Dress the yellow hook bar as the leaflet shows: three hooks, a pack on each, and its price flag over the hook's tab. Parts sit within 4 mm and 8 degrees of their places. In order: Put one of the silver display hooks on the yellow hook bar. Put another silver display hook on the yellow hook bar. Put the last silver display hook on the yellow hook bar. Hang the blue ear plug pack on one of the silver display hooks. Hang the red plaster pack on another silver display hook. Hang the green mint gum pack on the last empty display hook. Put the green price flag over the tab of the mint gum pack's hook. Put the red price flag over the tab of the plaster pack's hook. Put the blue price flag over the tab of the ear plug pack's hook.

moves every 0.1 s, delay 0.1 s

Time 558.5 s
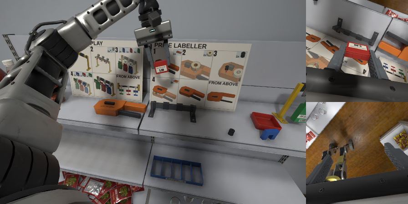C532 R631536232500600500576500435110e613513170 L508535366524597500403524510046e440517335 E541532

B500500422
R499500499 L501500500 B500500419
B500500417
B500500416
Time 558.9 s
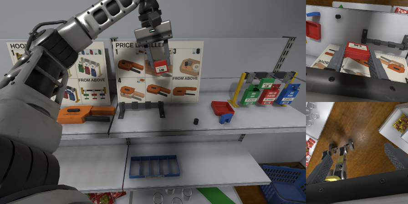C532 R631537232500600500576500435110e613514170 L509536366524597500403524510046e440517335 E541532

B500500415
B500500416
B500500417
B500500419
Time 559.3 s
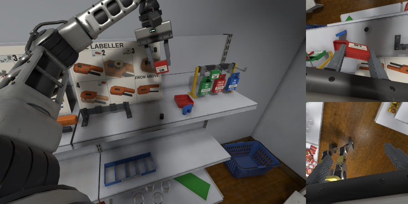C532 R631537232500600500576500435110e613514170 L509536366524597500403524510046e440517335 E541532

B500500422
B500500426
L499500500 B500500430
B500500434
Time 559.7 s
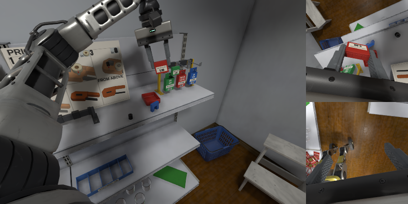C532 R631537232500600500576500435110e612514170 L509536366524597500403524510046e440517335 E541532

R500500501 B500500440
B500500446
B500500452
L499500500 B500500459
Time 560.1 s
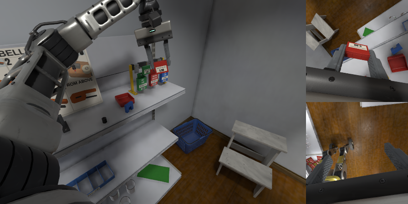C532 R631537232500600500576500435110e613514170 L509536366524597500403524510046e440517335 E541532

B500500467
B500500474
R500500501 B500500482
R500500502 L498500500500499499500 B500500490
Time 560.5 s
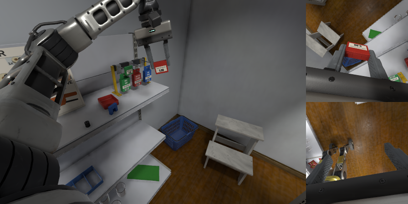C532 R631537232500600500576500435110e613514170 L508536366524597500403524510046e440517335 E541532

B502500497
L499500501 B507500500
B516500501
B526500501
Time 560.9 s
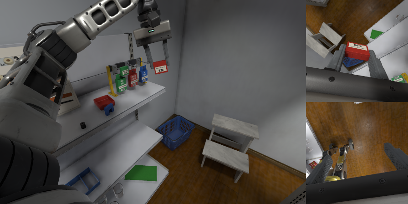C532 R631536232500600500576500435110e613513170 L508535366525597501404525509046e440517335 E541532

B535500501
B542500501
B549500501
B555500501
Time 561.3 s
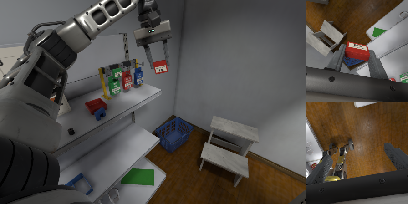C532 R631536232500600500576500435110e613513170 L508536366525597500404525509046e440517335 E541532

B561500501
B565500501
B568500501
R500500500 B570500501
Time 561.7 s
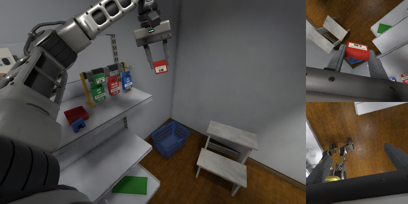C532 R631537232500600500576500435110e613513170 L508536366525597500404525509046e439517335 E541532

B571500502
B570500502
B568500502
B566500501
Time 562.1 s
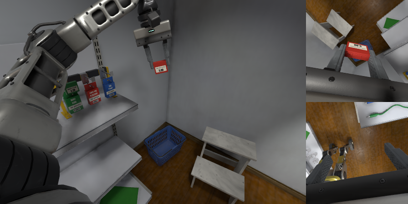C532 R631537232500600500576500435110e613513170 L508536366525597500404525509046e439517335 E541532

B562500501
B556500501
B550500501
B543500501
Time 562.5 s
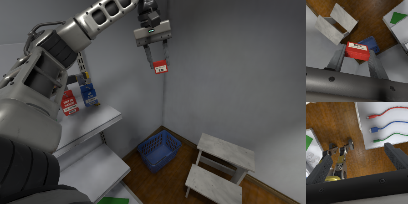C533 R631537232500600500576500435110e612513170 L508536366525597500404525509046e439517334 E540532

B536500501
B527500501
B519500500
B509500500
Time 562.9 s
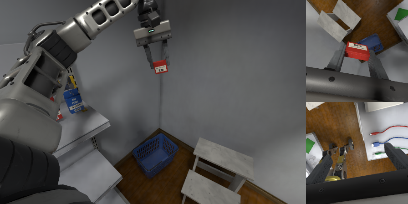C533 R631537232500600500576500435110e612513170 L508536366525597500404525509046e439517334 E540532

hold
B501500500
hold
B504500500
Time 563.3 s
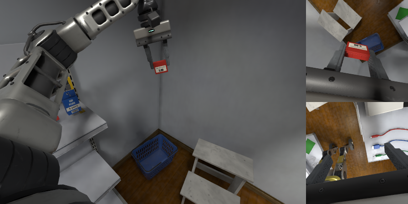C532 R631536232500600500576500435110e613513170 L508535366525597500404525509046e440517335 E541532

B505500500
B506500500
B506500501
B507500501
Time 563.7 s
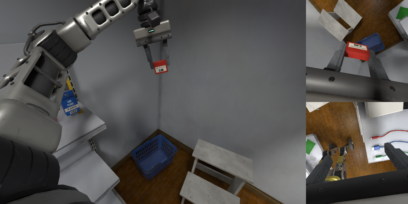C532 R631537232500600500576500435110e613513170 L508536366525597500404525509046e439517335 E541532

B508500500
B509500500
B509500500
B509500500
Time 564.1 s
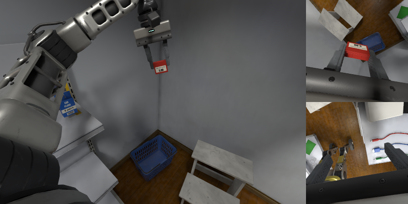C532 R631537232500600500576500435110e613513170 L508536366525597500404525509046e439517335 E541532

B510500500
B511500500
B511500500
B511500500
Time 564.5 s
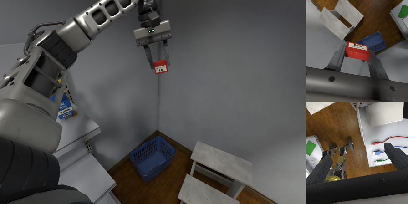C532 R631536232500600500576500435110e613513170 L508536366525597500404525509046e439517335 E541532

B511500501
B510500501
L500500500 B510500500
B510500500
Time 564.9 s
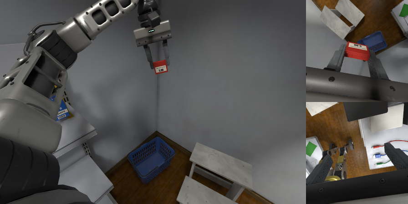C532 R631537232500600500576500435110e613513170 L508536366525597500404525509046e439517335 E541532

B510500500
B510500500
B509500500
B508500500
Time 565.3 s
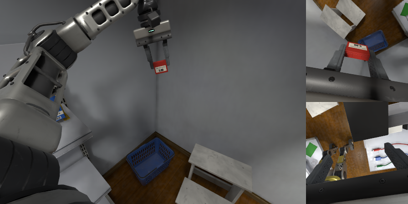C532 R631537232500600500576500435110e613513170 L508536366525597500404525509046e439517335 E541532

B508500500
B507500500
B506500501
B505500501
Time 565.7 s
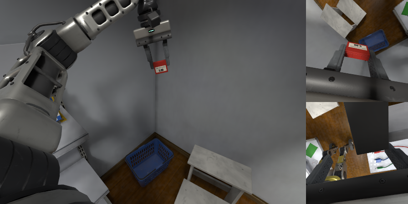C532 R631537232500600500576500435110e613513170 L508536366525597500404525509046e439517335 E541532

B504500500
B503500500
hold
hold
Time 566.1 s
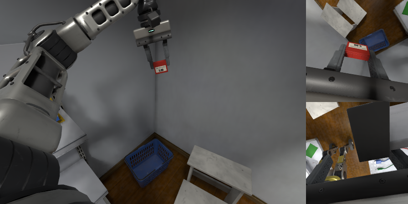C532 R631537232500600500576500435110e613513170 L508536366525597500404525509046e439517335 E541532

B501500500
hold
B502500500
B503500500
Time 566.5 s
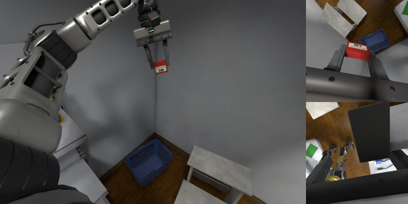C532 R631536232500600500576500435110e613513170 L508536366525597500404525509046e439517335 E541532

B504500500
B505500500
B505500500
B505500500
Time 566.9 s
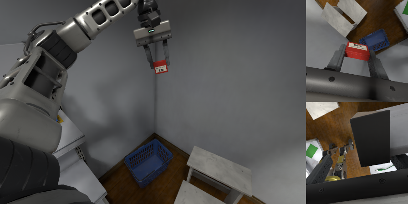C532 R631536232500600500576500435110e613513170 L508536366525597500404525509046e439517335 E541532

B505500500
B505500500
B504500500
B503500500
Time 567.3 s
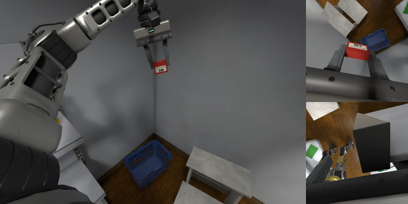C532 R631537232500600500576500435110e613513170 L508536366525597500404525509046e439517335 E541532

B502500500
hold
hold
hold
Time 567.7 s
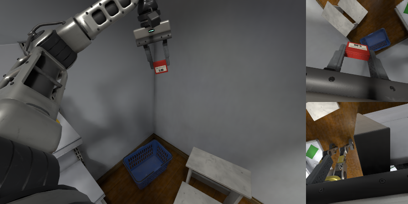C532 R631537232500600500576500435110e613513170 L508536366525597500404525509046e439517335 E541532

R500500500500500500500
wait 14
B498500500
B490500500
B476500501
B461500501
B450500501
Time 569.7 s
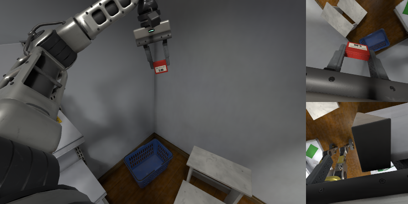C533 R631537232500600500576500435110e612513169 L508536366525597500403524509046e439517334 E540532

B443500501
B440500501
B441500501
B448500501
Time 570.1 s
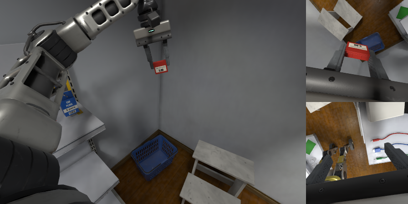C532 R631537232500600500576500435110e613513170 L508536366525597500404525509046e439517335 E541532

B458500501
B471500501
B486500501
B498500504
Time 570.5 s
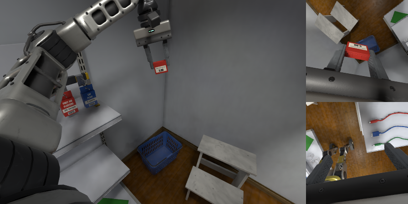C532 R631536232500600500576500435110e613514170 L508535366525597501404525509046e440517335 E541532

B504500511
B506500522
B508500533
R499499501 L498500500 B510500543
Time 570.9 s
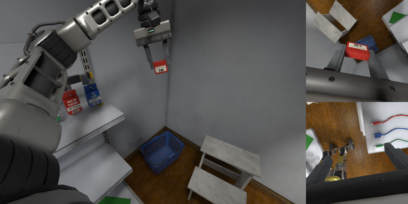C532 R631537232500600500576500435110e612513170 L508536366525597500404525509046e439517335 E540532

R500500502 B511501551
B513501559
L499500500 B515501566
B517501572
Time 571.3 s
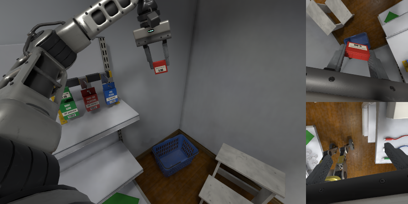C532 R631537232500600500576500435110e613513170 L508536366525597500404525509046e439517335 E540532

R500500501 L499500500 B517501576
B518501579
B519501581
R500500500 B519502581
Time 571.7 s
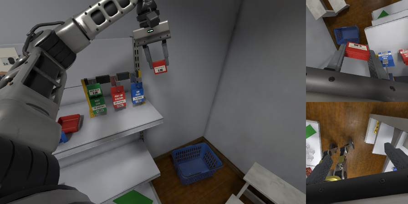C532 R631537233500600500576500435110e613513170 L507536366525597500404525509046e439518335 E540532

B518502579
B517501576
B517501572
B516501567
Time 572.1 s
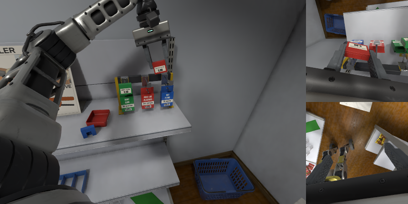C532 R631536233500600500576500435110e613513170 L507536366525597500404525509046e439518334 E541532

L501500501 B514501560
B512501552
B510500542
R500500498 L501500499 B507500533
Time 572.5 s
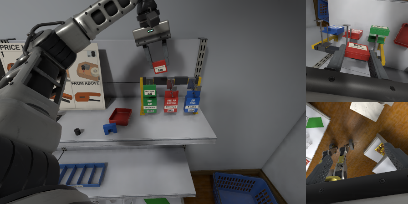C532 R631537233500600500576500435110e613513170 L508536366525597500404525509046e439517334 E541532

B505500523
B503500512
R500500499 L501499500
hold
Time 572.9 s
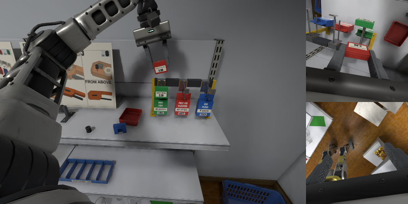C532 R631536232500600500576500435110e613513170 L508536366525597500404525509046e439517335 E541532

hold
L499500500
hold
hold
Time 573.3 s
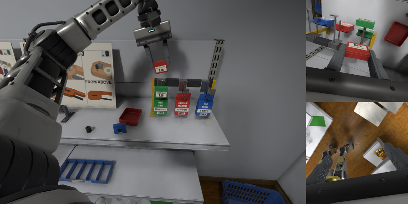C532 R631537232500600500576500435110e613514170 L508535366525597500404525509046e440517335 E541532

hold
L508500495
L517499489500499500500
L526499482
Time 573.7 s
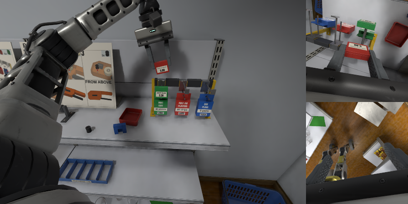C532 R631537232500600500576500435110e613514170 L510536365525597500404525509046e440517335 E541532

L531499477500499500500
L532500476500498500500
L530501477e517493501
L523506485500499499500
